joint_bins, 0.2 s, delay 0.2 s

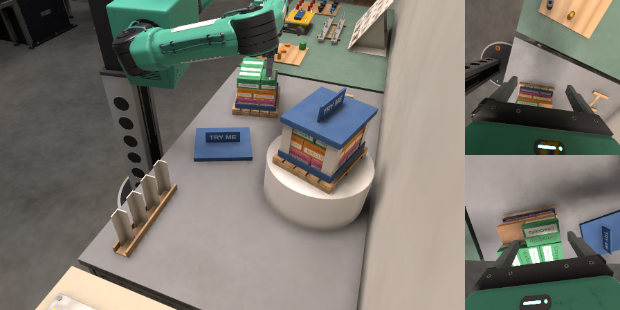R joints 110 15 -99 110 -73 80 -91, 452 32 192, -1 -1 -100, 5 -100 1, 103. L joints 101 69 -83 133 105 -100 -21, 398 299 224, 0 0 -100, 100 6 0, 103. Torso joints 591. Base. Camera 560 -1142 778, -16 74 -66, 98 21 0

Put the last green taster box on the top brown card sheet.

128 127 128 127 128 128 128 240 128 129 128 128 128 128 127 240 128 122 103 122
